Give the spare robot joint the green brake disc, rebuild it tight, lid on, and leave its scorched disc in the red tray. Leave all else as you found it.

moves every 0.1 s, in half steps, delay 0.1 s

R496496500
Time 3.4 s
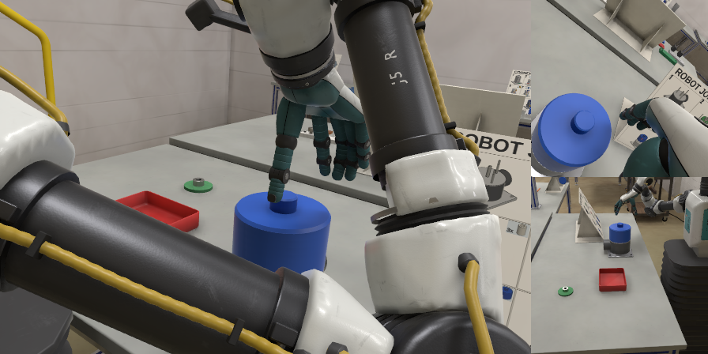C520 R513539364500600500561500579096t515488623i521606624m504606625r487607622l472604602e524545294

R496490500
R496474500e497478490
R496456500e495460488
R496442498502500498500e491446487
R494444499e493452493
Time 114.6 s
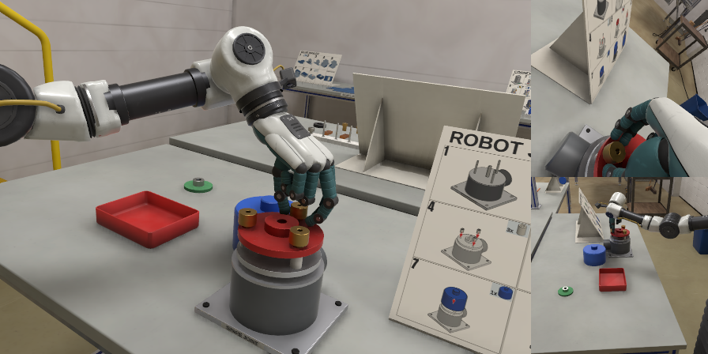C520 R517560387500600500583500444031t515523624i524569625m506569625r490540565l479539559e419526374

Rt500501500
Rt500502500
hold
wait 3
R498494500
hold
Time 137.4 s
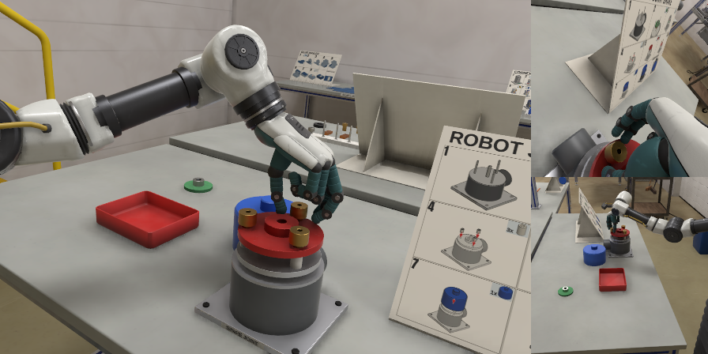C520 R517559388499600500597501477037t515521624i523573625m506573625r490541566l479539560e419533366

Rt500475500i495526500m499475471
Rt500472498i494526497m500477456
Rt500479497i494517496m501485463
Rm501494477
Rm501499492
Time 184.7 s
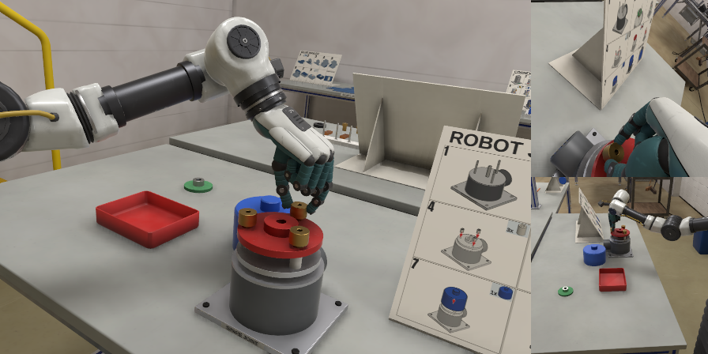C520 R516557388500600502592501461010t515530624i515564625m507545563r490542556l478542551e419530370

R496494498500478500500
R496494498500460500500
R496496498500448498500
R496494498500446498500
R496494498500448500500
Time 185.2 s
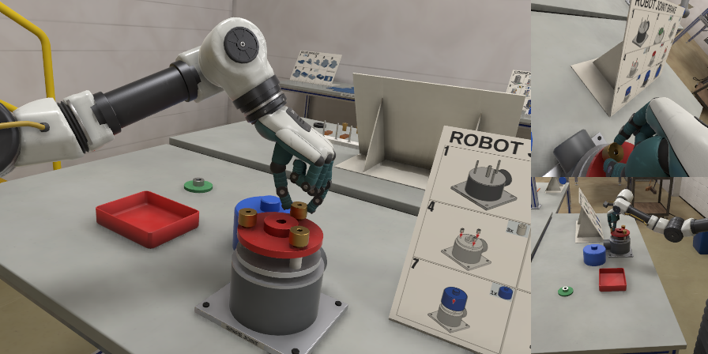C520 R516557388500600501599501487010t516530624i515564625m507545563r490542556l478542551e419533364

R496494500500450500500
R496496500500450500500
R496496500502448500500
R496494500502446500500
R496494498502444500500t498509498r500501499
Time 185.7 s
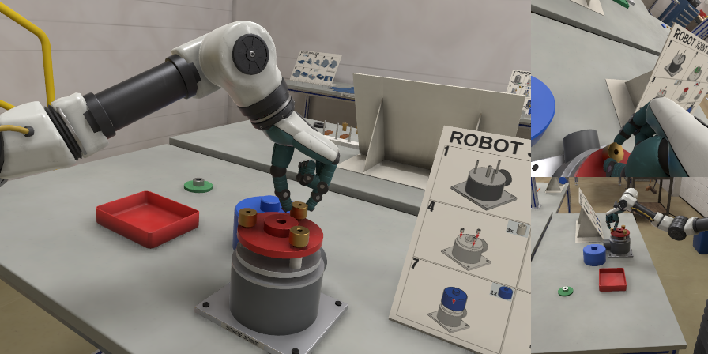C520 R516557388499600500595501531009t516530624i515564625m507545563r490542556l478542551e421534355

R498496500500444500500
R498494500500460500500
R496494500
hold
hold
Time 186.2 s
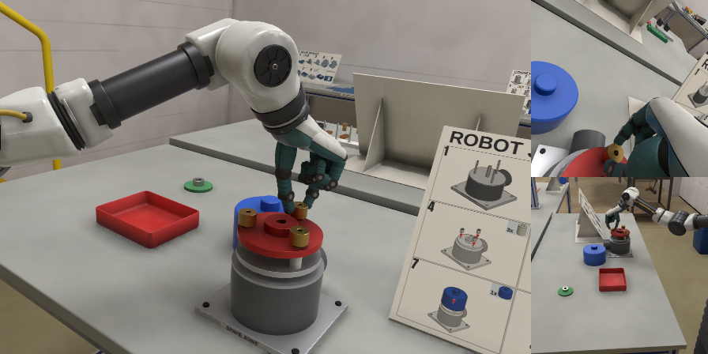C520 R516557389499600500580501560010t515530624i515563625m507545563r490543556l478542551e423529352

R496496498500500500500
R496494500
hold
R496492500
hold
hold
R496496498
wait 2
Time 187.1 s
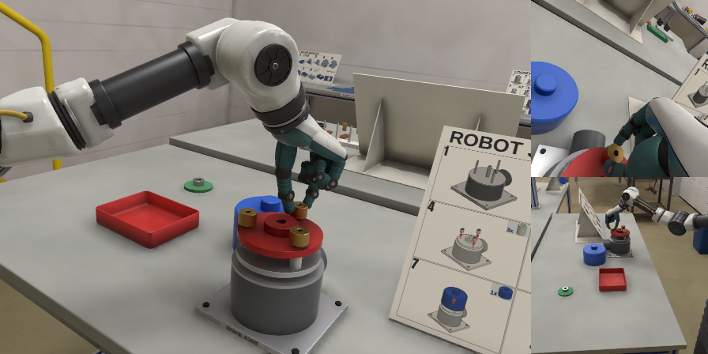C520 R516557389499600500580501560010t515530625i515563625m507545563r490543556l478542551e423529352

hold
hold
hold
hold
hold
hold
Rt501509497
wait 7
Rt500505499i501496499
Rt500499500i500499500
Rt500498500i500502500
Rt500496500i500504500
Rt500496500i500504500
Rt500497500m500500501r500499501l500500501
Ri500502500m500499505r500498504l500498503
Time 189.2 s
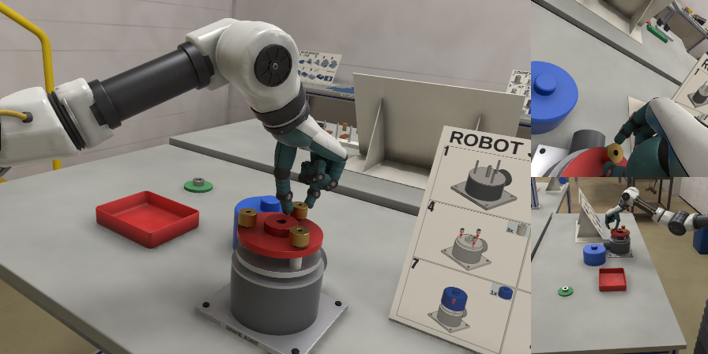C520 R516557389499600500580501560015t515526624i515567625m507545563r490543556l478542551e423529352

Rm500498507r500499505l500499504
Ri500501500m500499507r500499505l501499504
Rm500500506r500499506l501499504
Rm500501504l501499504
Rr500499503l501499503
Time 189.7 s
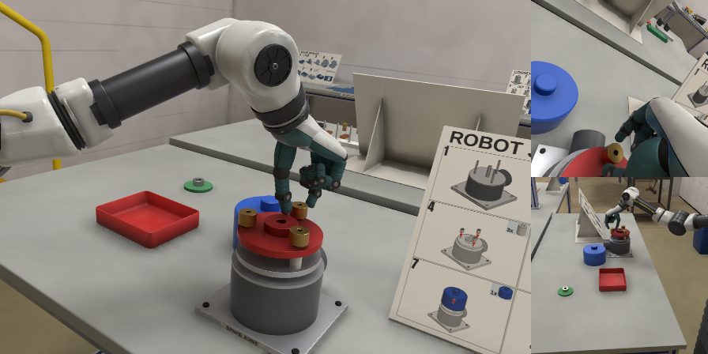C520 R516557389499600500580501560017t515524624i515570625m507543571r490541562l478540556e423529352

Rm499500502r500500502
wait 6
R496498500
hold
hold
hold
R496498500500512500500
R496496498500532500500
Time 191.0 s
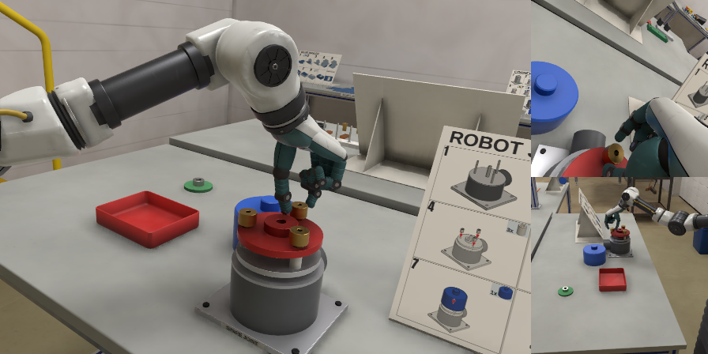C520 R516557389499600500580501560017t515524624i516570625m506543574r490540566l479539559e423529352

R494496501500548500500
R494494501500554500500
R496494500500554498500
R498496498500552498500
R496498498500552500500
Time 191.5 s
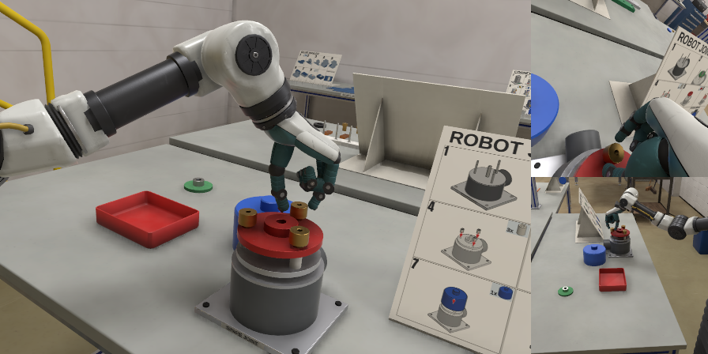C520 R516557389499600501596501527017t515524624i515570625m506543574r490540566l479539559e421534355

R496496498500552500500
R496494498500552500500
R496494500498552500500
R496496500498552500500
R496496500498548500500
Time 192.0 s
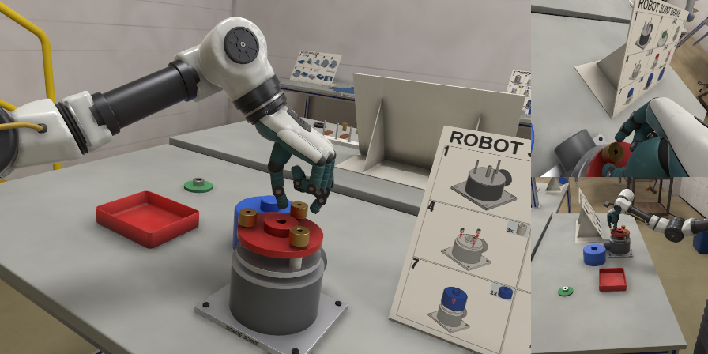C520 R516557388499600502598501482017t515524624i515570625m506543574r490540566l479539559e420533364

R498496498500530500500
hold
hold
hold
hold
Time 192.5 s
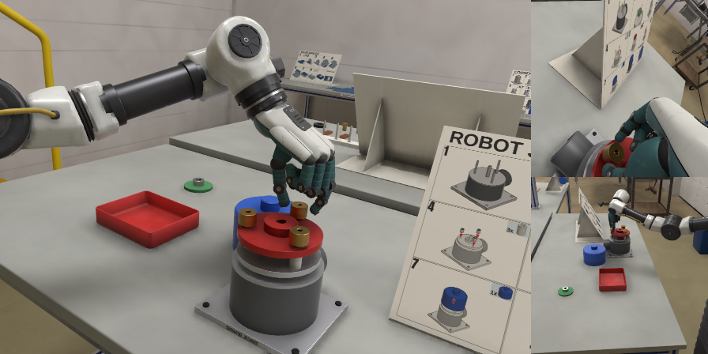C520 R517557388499600502592502461017t515524624i515570625m506543574r490540566l479539559e419529370

R494496499
hold
hold
hold
Rt500504500i500495500
hold
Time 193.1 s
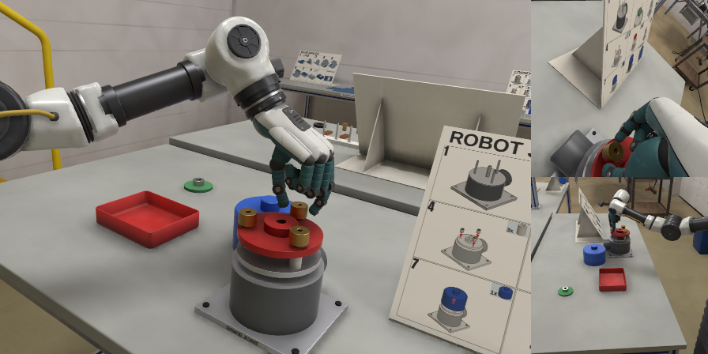C520 R516557388499600501592502461017t515524624i515570625m506543574r490540566l479539559e419530370

Rt500504500i500495500
Rt500504500i500499500
hold
Rt500502499i500496499
Rt500506498i501491498m500500498r500500498l500500499
Rt500509498i501488497m501500497r500500497l500500497
Rl501500497
Rm500500497r500500497
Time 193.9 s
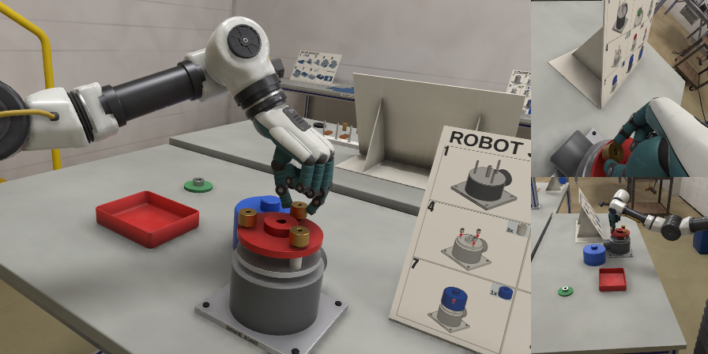C520 R516557388499600502592502461010t515529624i515565625m506543573r490540565l479539558e419530370

Rm500500497r500500497l501501498
Rm500500497l500500498
Rm500500497r500500497l500500498
Rm500500497l500500498
Rm500500497r500500497l500500498
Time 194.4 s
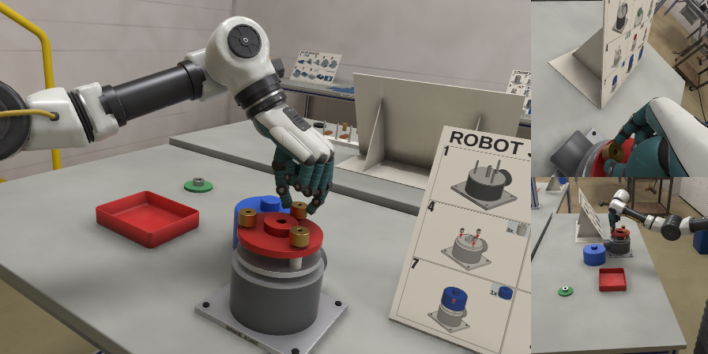C520 R516557388499600502592502461010t515529624i515565625m506543568r491540560l479540554e419530370

hold
Rm500500497r499501498l500501498
hold
hold
Rm500502499r500501499l500501499
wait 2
Rr500502499
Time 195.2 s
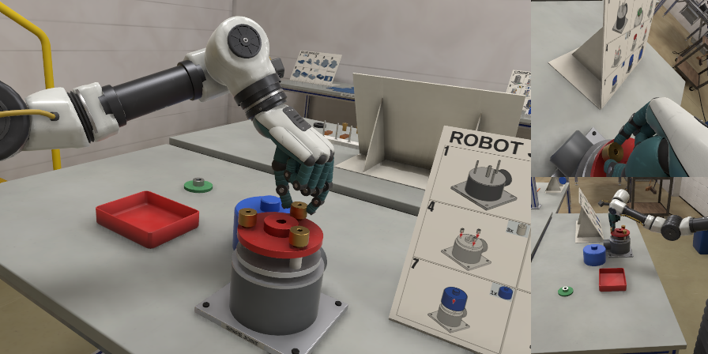C520 R516557388499600502592502461011t515529624i515565625m507545563r490542556l478542551e419530370

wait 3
R496496500500494498500
R496496498500476498500
R496496498500456500500
R498496498500446500500t500506498i501492498
R498496498500446500500
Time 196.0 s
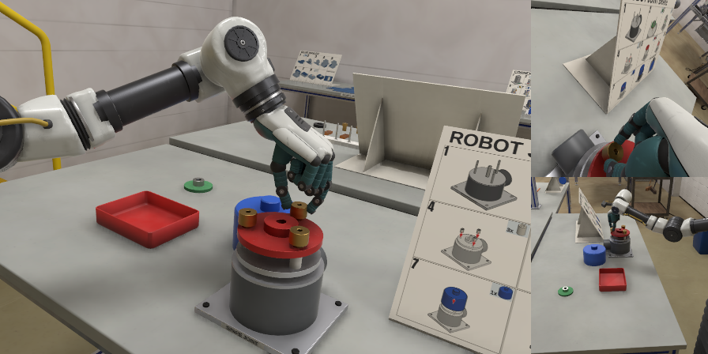C520 R516557388499600501598501480010t516530624i515564625m507545563r490543556l478542551e419532366

R496496500500448500500t500507498
R496494500500450500500t500508498i502491498
R496494500502450500500
R496494500502448500500t500509498i502490497
R496496500502446500500i501490497
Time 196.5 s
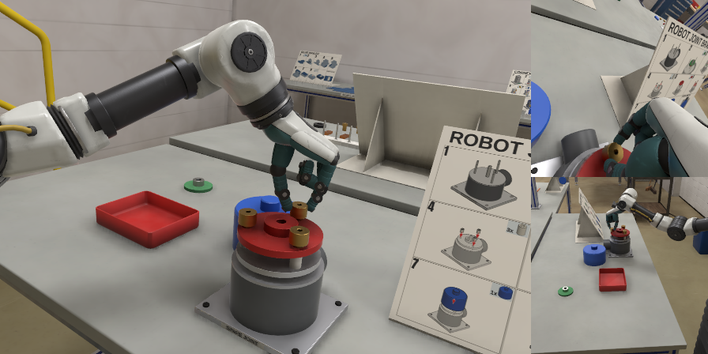C520 R516557388499600500597501524010t516530624i516564625m507545563r490543556l478542551e421534357

R496496500500446500500
R496494498500446500500
R496494498500464500500
R496494498502484500500
hold
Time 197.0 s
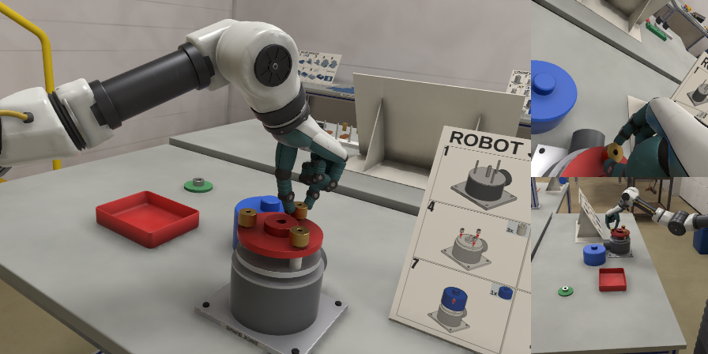C520 R516557388498600500580502560010t516530624i515563625m507545563r490543556l478542551e423529352

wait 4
R496492498
hold
hold
R494490499
hold
R496496498
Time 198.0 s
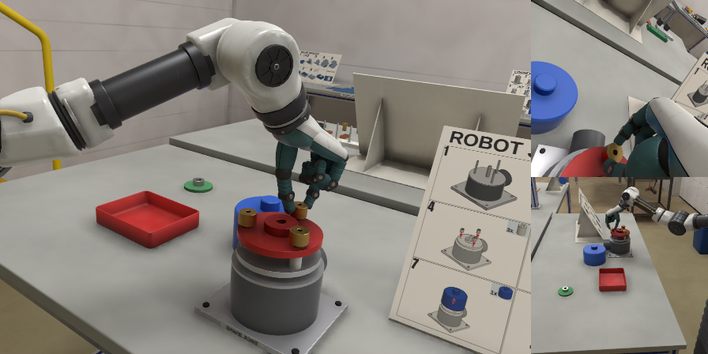C520 R516557388498600500580501560010t516530624i515563625m507545563r490543556l478542551e424529352

hold
hold
hold
hold
hold
hold
Rt499509497
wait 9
Rt500505499i501494499
Rt500501500i500499500
Rt500498500i500502500
Rt500496500i500504500
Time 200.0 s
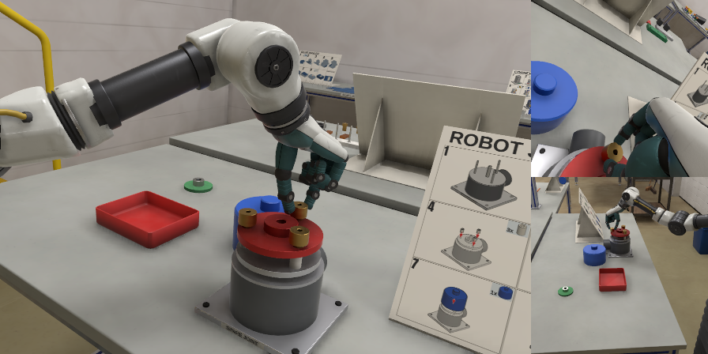C520 R516557388498600500580501560011t516529624i515564626m507545563r490543556l478542551e424529352

Rt500496500
Ri500503500m500500501
Ri500502500m500499505r500499502l501498503
Rm500499506r500499505l500499504
Rt499499500i500501500m500500506r499499506l500499506
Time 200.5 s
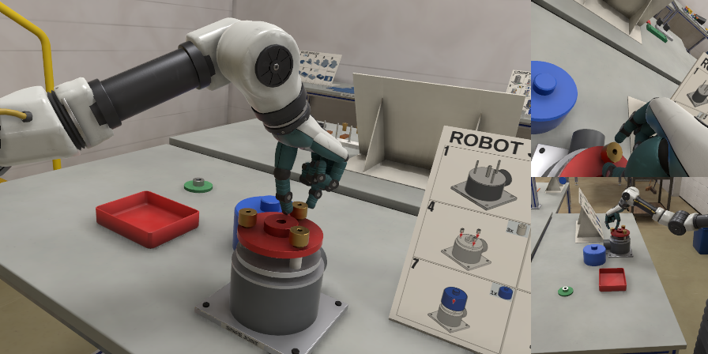C520 R516557388498600500580501560017t516525624i515569626m507544566r490542557l478540552e424529352

Rm500500506r500499505l501499505
Rm500499505r500499505l501499504
Rr500499504l501499503
Rm499500502
hold
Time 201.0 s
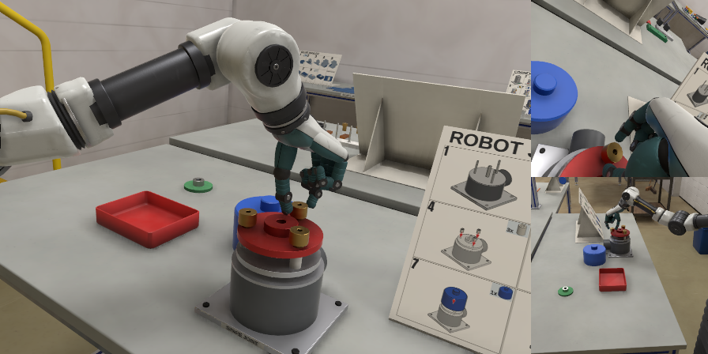C520 R516557388498600500580501560018t515524624i515570626m507543573r490541566l478539559e424529352

hold
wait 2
R496498500500510500500
R496498500500530500500
R496498500500548500500
R494498501500554500500
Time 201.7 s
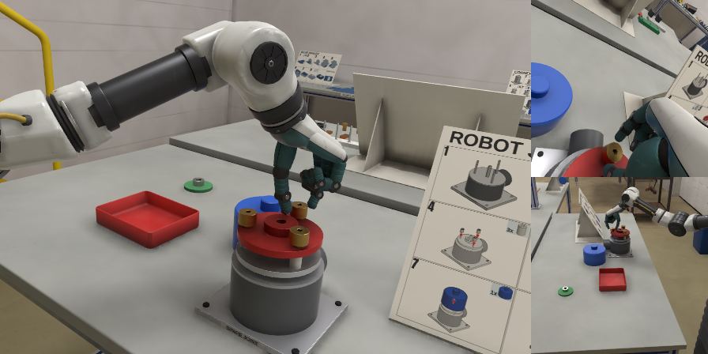C520 R516557388498600501587501549018t515524624i516570626m506544574r490541566l478539560e423530352

R494496503500554498500
R496496500500552498500
R496496500500552500500
R496496500500552500500
R496494500500552500500
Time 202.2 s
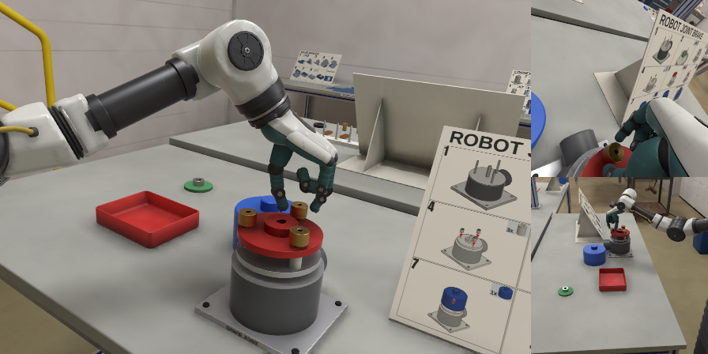C520 R516557388499600502600501505018t515524624i515570626m506544574r490541566l479539560e420534358

R496496500498552500500
R496496498498554500500
R496496500498548500500
R496494500500530498500
hold
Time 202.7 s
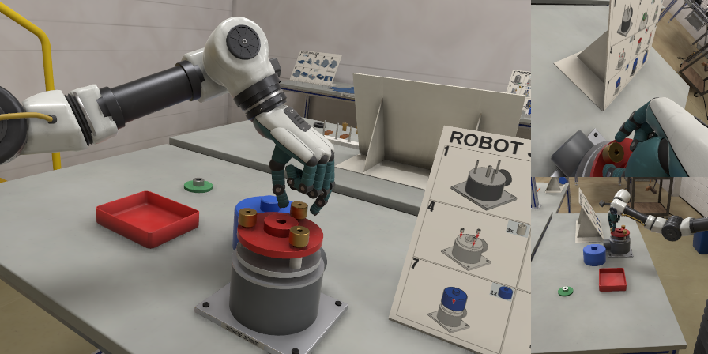C520 R516557388499600502593501463018t515524624i515570626m506544574r490541566l479539560e419531369

R498496496
R498496496500500500500
hold
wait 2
Rt501504500i500495500
hold
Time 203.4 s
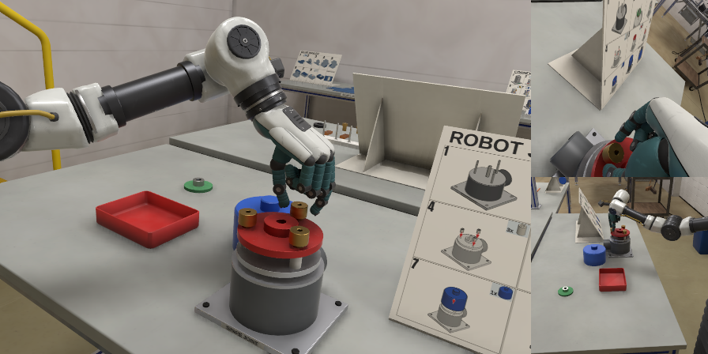C520 R517557388500600502592501461018t515524624i515570626m506544574r490541566l479539560e419530370

Rt500504500i500494500
Rt500503500i500494500
Rt500499500i500498499
Rt500503499i500495498m500500499r500500499l500501499
Rt500508498i501491497m500500497r500500497l501500497
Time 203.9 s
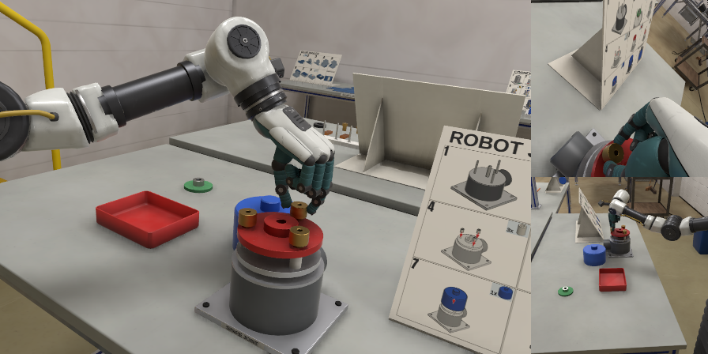C520 R517557388500600502592501461012t515527624i515564626m506544574r490541566l479539560e419530370

hold
Rm500500497r500500497l501500497
Rm500500497r500500497l501500497
Rt501508498i502491497m500500497
Rm500500497r500500497l500500498
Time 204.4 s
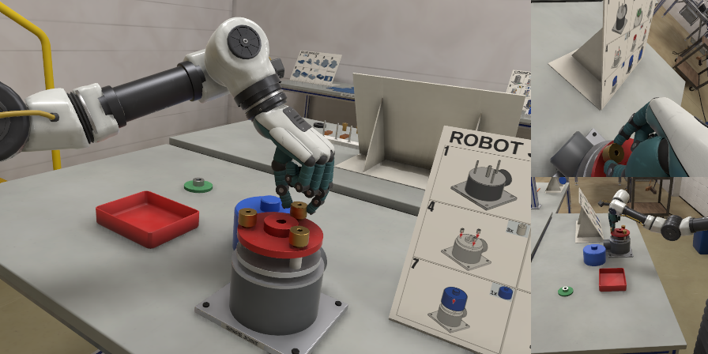C520 R517557388500600502592501461011t515528624i515564625m506544570r490540561l480539555e419530370

Rm500500497l500500498
Rm500500497r500501497
Rm500500497l500501498
hold
Rm500501498r500501498
hold
Rm500501498l500501499
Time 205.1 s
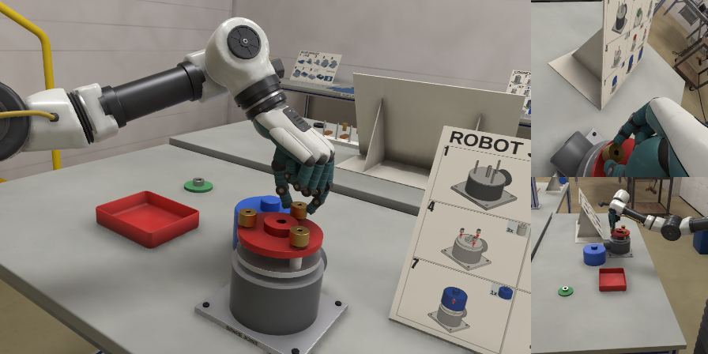C520 R517557388500600502592501461011t515529624i516563625m506545564r490542557l479540552e419530370

hold
Rr499501499
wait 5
R496494500500498500500
R496494500500486500500
R496494498500474500500
R496494498500470500500
R496494498500480500500
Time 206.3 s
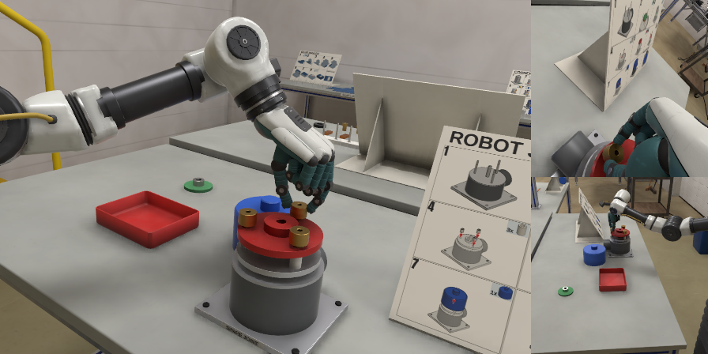C520 R517557388499600502595501469011t516529624i516563625m506545562r490543556l478541551e419531368

Rt499507498i500492498l500501500
Rt499503499i500496499m500499501r500500501l500500501
Rt499502500m500499503r500500502l500500502
Rm500499504r500499503l501499503
hold
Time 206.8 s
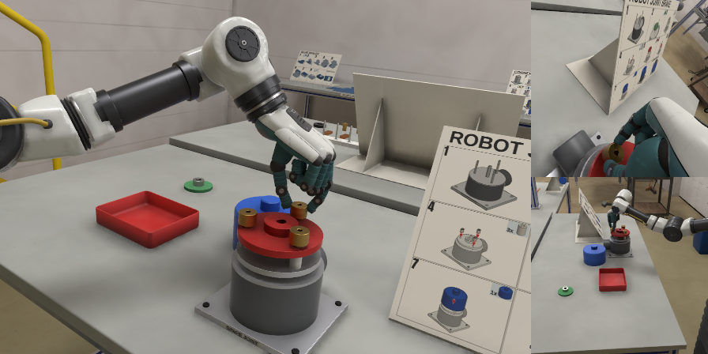C520 R517557388499600502597501477011t516528624i515564625m506544563r490542557l478541552e419532366

Rt499503499m500500503r500499502
R496494500
hold
R496492500
hold
R496492498
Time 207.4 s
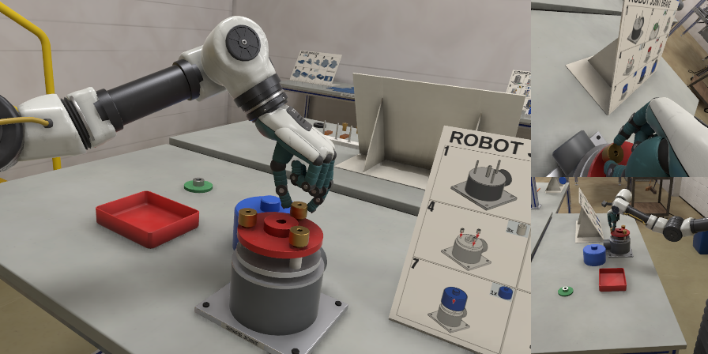C520 R517557388499600502597501477011t515528624i515563625m506544567r490541560l479541554e420532366

R496492498
hold
R496492500
R496492498
R496492498
Ri500496500l500500501
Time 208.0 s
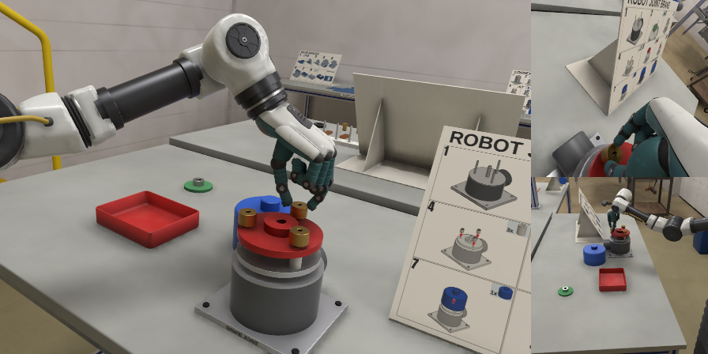C520 R517556388499600502597501477010t514528624i516563625m506544567r490541560l479541554e420532366

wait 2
Rt501503500
Ri501496499
Rt501504499i501495498l500500499
Rm500500499r500501499
Rt500505499i500494498
Rt501505499
R496498500i501493499m500500499r500500499l501500499
R496500500t501505499
R496504500
R494506501
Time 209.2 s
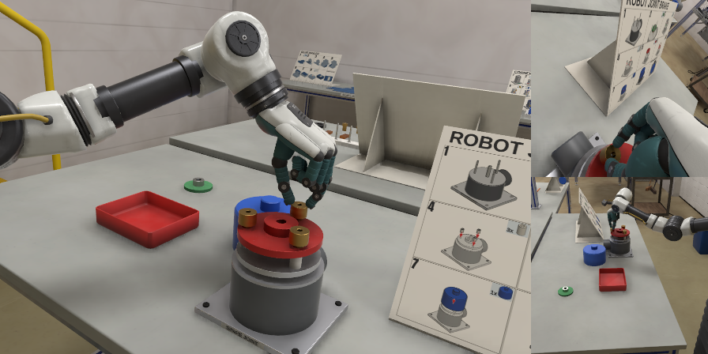C520 R517555388499600502597501477007t515531623i516561625m506544566r490542559l479540553e420531366

R494508501
hold
R496510500
hold
hold
Rt500503500i500496499
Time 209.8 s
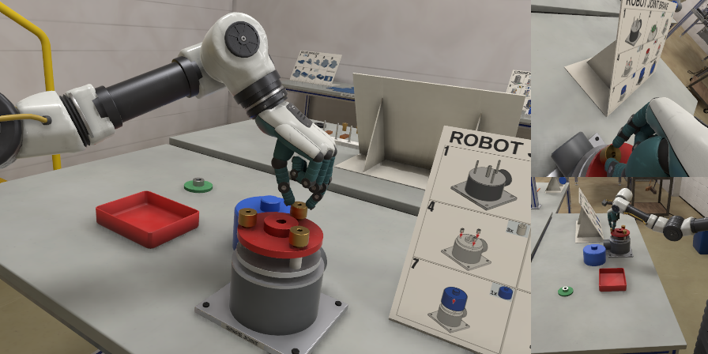C520 R517555388500600502597501477007t515531623i516561625m506544566r490542559l479540553e420531366

Rt500501500i500499500
Rt500499500i500501500
Rt500497500i500503500
Rt500495500i500506500
Rt501494500i500507499m500500502r500500502l500500502
Rt501494500m500501504r500500504l500500503
R494492499t500498500i499502500m500500504l500499503
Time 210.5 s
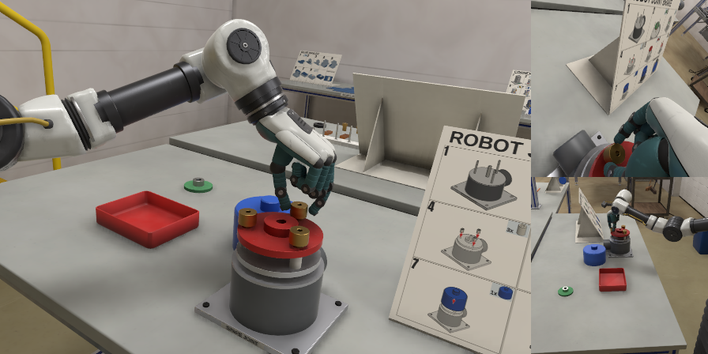C520 R517558388499600502597502477016t514525624i516567625m506544566r490542559l479540553e419532366

Rm500500506r500500503
Rm500500502r500500502l500500502
Rm500500502r500500502l500500502
Rm500500502
Rt500501501m500500502r500499501l500500502
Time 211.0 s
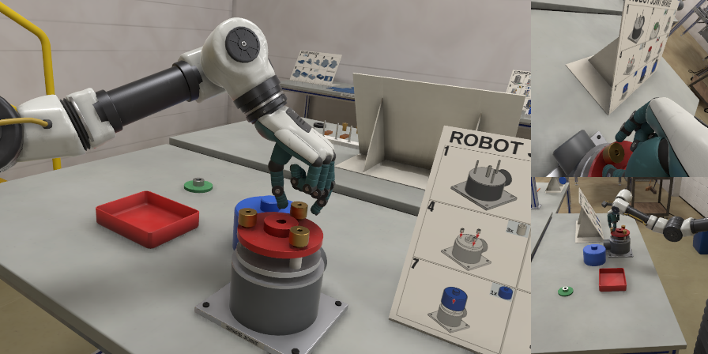C520 R517557388499600502597501477019t515523624i515570625m506544572r490542564l478540558e419532366

Rm500500502r500499501
Rl500500501
Rr500499501
Rl501499500
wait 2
R496496498500522500500
R496496498500544500500
R496496500500556500500
